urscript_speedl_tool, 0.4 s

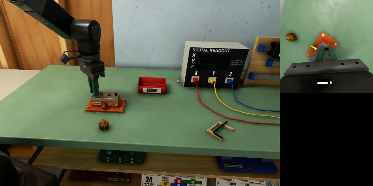R -171 346 625, 1 100 -1, -62 2 79, 17. Camera 415, 1 49 87, 100 -2 0

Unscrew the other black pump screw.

speedl(in_tool([0.000, -0.002, 0.002, 0.00, 0.03, 1.93]), a=5)
rq_move(216)
